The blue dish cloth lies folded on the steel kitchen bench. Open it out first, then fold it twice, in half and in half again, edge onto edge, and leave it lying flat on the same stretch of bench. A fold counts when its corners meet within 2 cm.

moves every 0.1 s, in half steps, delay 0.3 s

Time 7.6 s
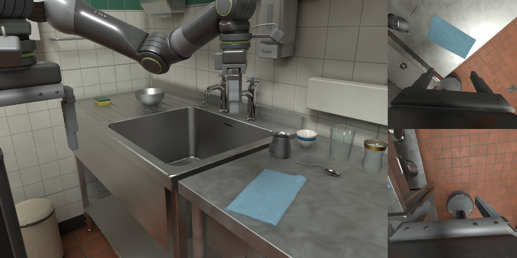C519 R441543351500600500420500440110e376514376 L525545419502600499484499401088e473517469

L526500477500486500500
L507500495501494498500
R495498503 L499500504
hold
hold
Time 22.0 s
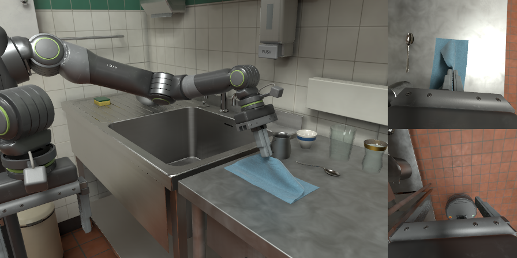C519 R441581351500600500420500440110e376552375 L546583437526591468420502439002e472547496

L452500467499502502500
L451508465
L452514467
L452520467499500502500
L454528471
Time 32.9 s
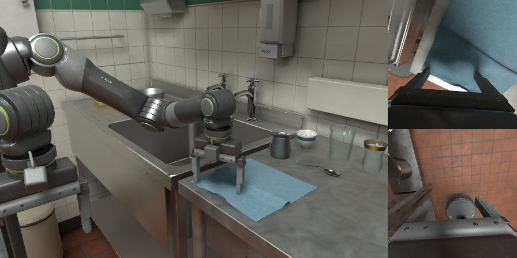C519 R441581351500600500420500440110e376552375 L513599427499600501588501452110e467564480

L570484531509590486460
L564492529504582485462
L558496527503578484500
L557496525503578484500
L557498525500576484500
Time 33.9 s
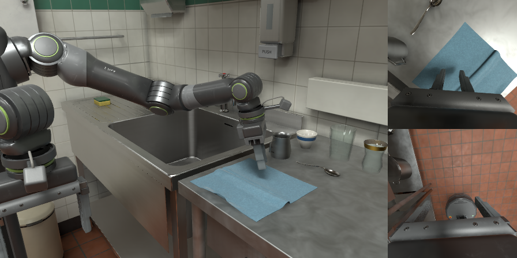C519 R441581351500600500420500440110e376552375 L547592441524597492467501406034e473552485

L528498513493544492500
L506498505498520496500
hold
hold
hold
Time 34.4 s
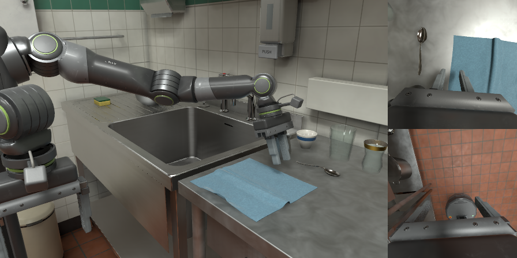C519 R441581351500600500420500440110e376552375 L560592446522594473421500438034e477543482

hold
L494496501
hold
L492496501
hold
L493496502
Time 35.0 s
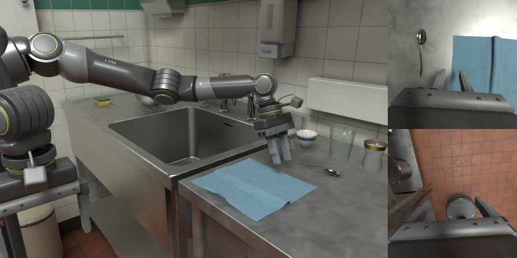C519 R441581351500600500420500440110e376552375 L560592446522593472419501442034e477543481

hold
L493502502
L487522503500498500500
L485536503500496500500
L489530504
L493516502
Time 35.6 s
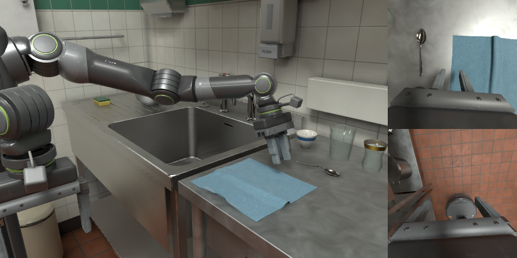C519 R441581351500600500420500440110e376552375 L560592446522593472419501442034e476544482

L494510501
L496506499498500499492
L493500499
L490500500500500500483
L490500497
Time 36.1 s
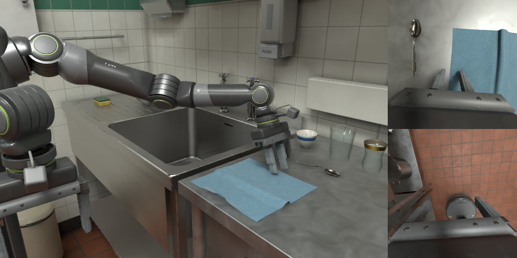C519 R441581351500600500420500440110e376552375 L559600447522593472420501440034e475547483

L488500496500500500492
L487500494
L485500496500500500495
L485500496
L488500496
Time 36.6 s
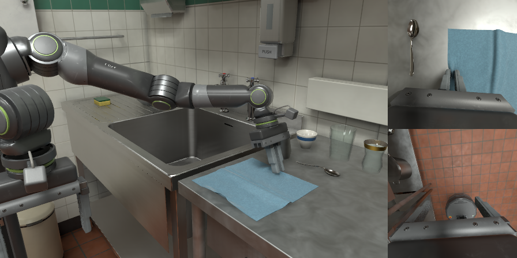C519 R441581351500600500420500440110e376552375 L557600446522593471420501441007e475548484

L490500497
hold
L493500499
hold
hold
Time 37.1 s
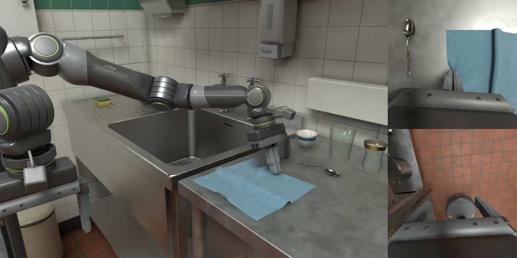C519 R441581351500600500420500440110e376552375 L556600445522593471420501441002e474550486

L493492499
L488484496
L479476488
L467474481
L462470480
L465466479
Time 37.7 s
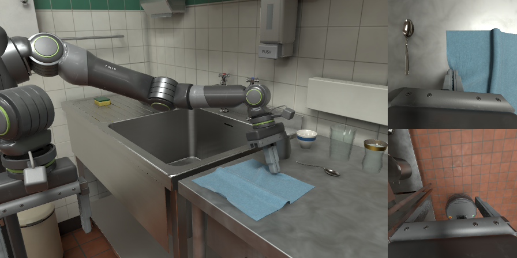C519 R441581351500600500420500440110e376552375 L555599444522593471420501441002e473550487

L468466479
L468466479
L463464475
L459464474
L456470472
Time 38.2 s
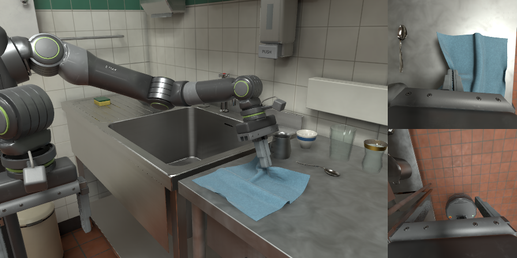C519 R441581351500600500420500440110e376552375 L546591438522593471420501440002e472550492

L453478469
L452490467
L452500467
L452508467
L453514469
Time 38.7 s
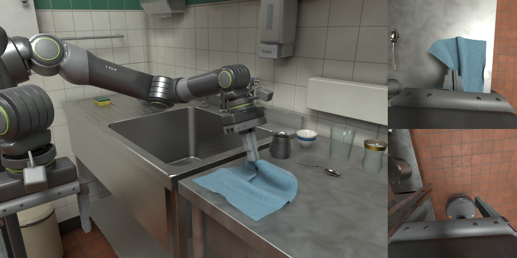C519 R441581351500600500420500440110e376552375 L536583431522593471420501440002e471550495

L456522472499500502500
L459528472
L465532477
L470534480
L474530484
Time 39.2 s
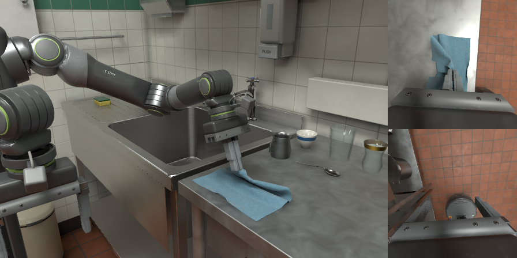C519 R441581351500600500420500440110e376552375 L524587422522593471420500440002e469557493

L477524487
L484518492
L488512493500500500522
L493504497
hold
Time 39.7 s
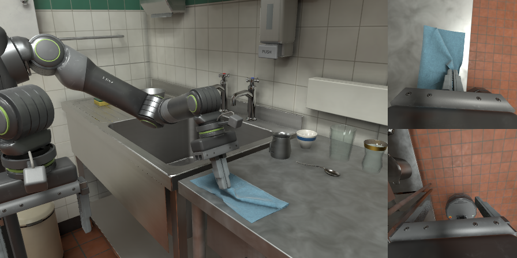C519 R441581351500600500420500440110e376552375 L517596416522593471420500440002e464566490

hold
hold
hold
hold
L497488500
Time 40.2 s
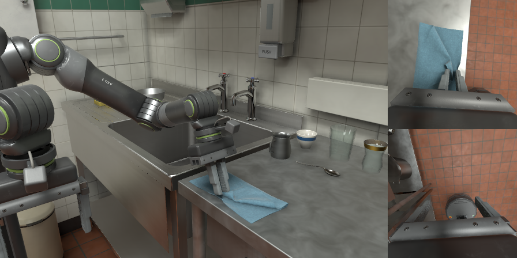C519 R441581351500600500420500440110e376552375 L515597415521593471420500440022e463567489

L497478503
L497480503502496501500
L500486503503488503497
L505490504505476504500
L507492508508466506500
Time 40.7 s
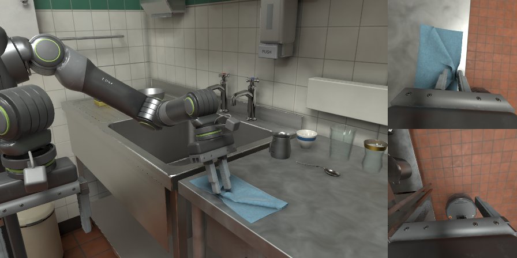C519 R441581351500600500420500440110e376552375 L515595415521593471420500440024e464566489

L508494509508454509500
L511494512507444513500
L514494514507434516492
L515496517508424519488
L518496519504416524500
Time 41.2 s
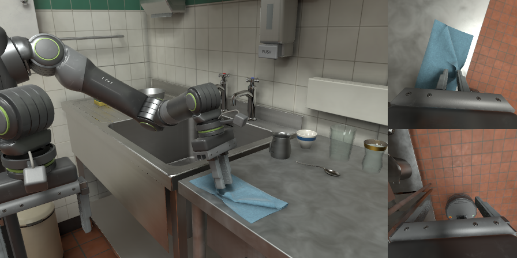C519 R441581351500600500420500440110e376552375 L517593417523596482438499422021e465566484

L518496519501414524500
L510496513500444513500
hold
L496496502500498500500
hold
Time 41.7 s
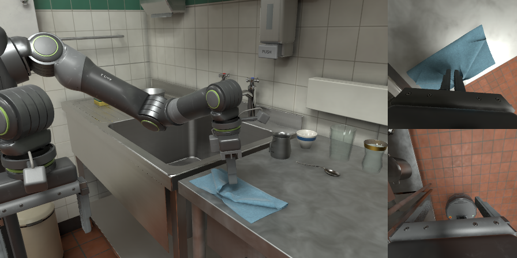C519 R441581351500600500420500440110e376552376 L523593421509600498506498400008e469561473

L497498500
hold
hold
L499498502
hold
hold
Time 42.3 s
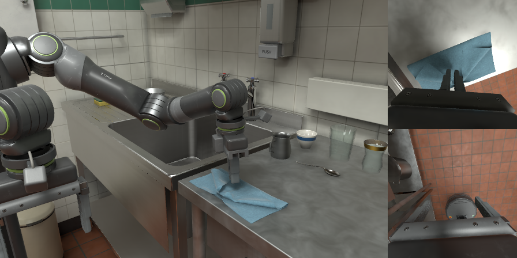C519 R441581351500600500420500440110e376552376 L523593422507600499515498401008e470560472

hold
L500514500
L503532500
L500532500
L497522500
L496514502
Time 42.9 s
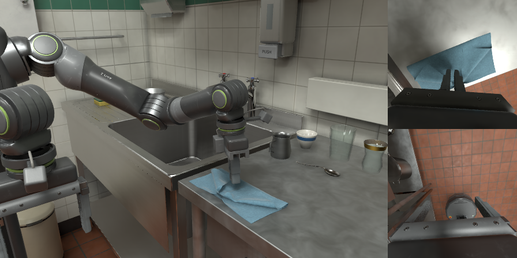C519 R441581351500600500420500440110e376552376 L524594422507600499515498401008e469561472

L497506500500502500516
L497500497
L498502496498500499533
L499502489
L498500483500500500540
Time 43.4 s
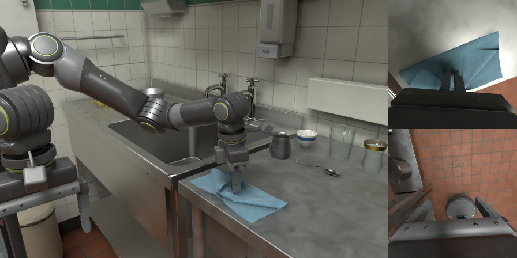C519 R441581351500600500420500440110e376552375 L524600422507600499514498401008e468563471

L500502482500500500538
L498502483500500500540
L498502483
L498502483500500500528
L498502483
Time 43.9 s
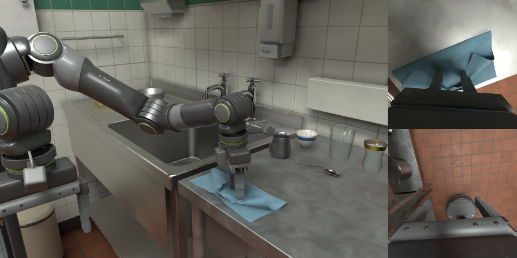C519 R441581351500600500420500440110e376552375 L525600418507600499514498401048e468563467

L500502482500500500519
L500502482
L500502482
L498500480
L500500482497500500504
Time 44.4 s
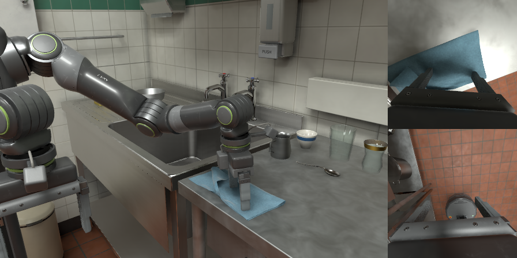C519 R441581351500600500420500440110e376552376 L526600414507600500514499401104e468562461

L499500489
L495500496498500499500
L496490499
L496480502498498499492
L496476505498492499500
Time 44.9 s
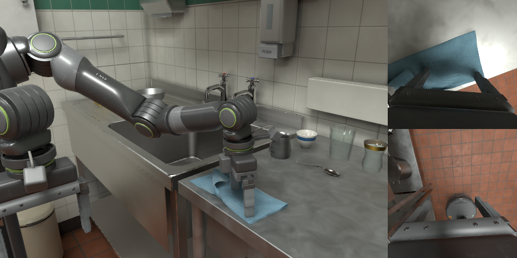C519 R441581351500600500420500440110e376552376 L526600409507600500514499401110e468560457

L494478508499482502472
L493480515500468503500
L492482522500454503460
L490486531501438506465
L488488537499424507460
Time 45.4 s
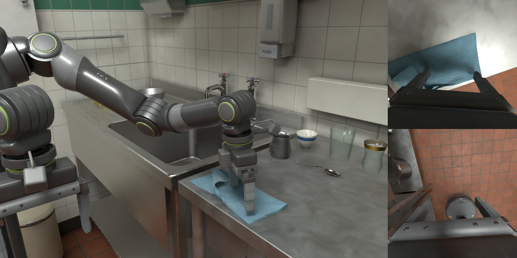C519 R441581351500600500420500440110e376552376 L526597410507600500521498402099e469560458

L487490544497410507460
L486492546497408507468
L490494528499440504500
L495496509
hold
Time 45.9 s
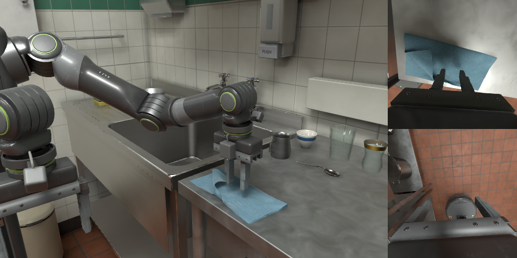C519 R441581351500600500420500440110e376552376 L524593418501600501575500433027e470558465

L496498499
L494500501
L492516507500502500500
L491530511500506500500
L494530508
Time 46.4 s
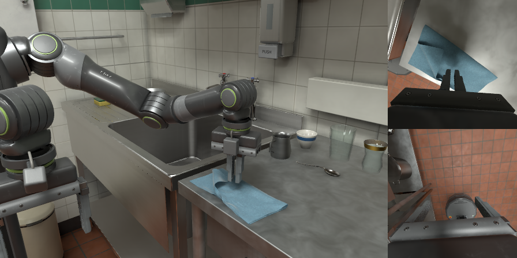C519 R441581350500600500420500440110e376552375 L523593422499600501589502455009e471558468

L496522502
L496514499
L497508500498500499515
L496502502
L492500504500500500532
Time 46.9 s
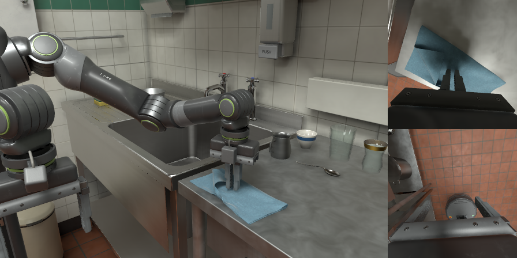C519 R441581351500600500420500440110e376552376 L523600423498600501588502453009e469561470

L487502507
L482502509500500500537
L481502510
L481502510502500501525
L480502512
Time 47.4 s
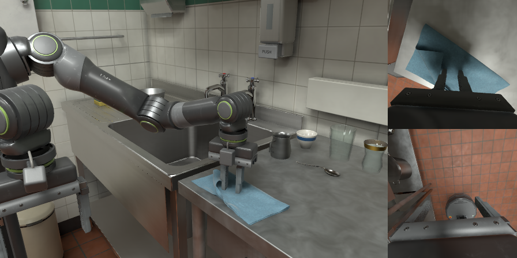C519 R441581351500600500420500440110e376552376 L522600423499600500588501453027e469562471

L478502511500500500519
L478502511
L480502512500498503519
L480500512
L480502512502500501500
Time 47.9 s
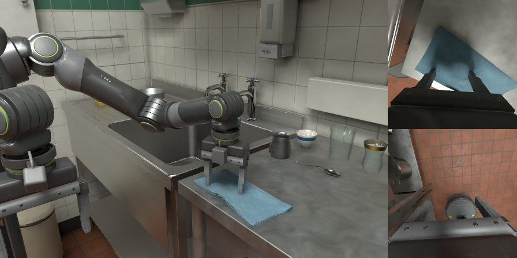C519 R441581351500600500420500440110e376552375 L517600426499600500588501452087e467564476

L480502509
L480502509502500501504
L485502509
hold
L499502504500500500500
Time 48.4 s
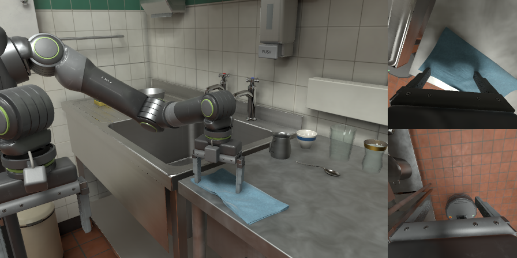C519 R441581351500600500420500440110e376552375 L513600428499600500588501453106e466565481

L503502505498500499500
L511502512
L516502515
L519502515
L517500514
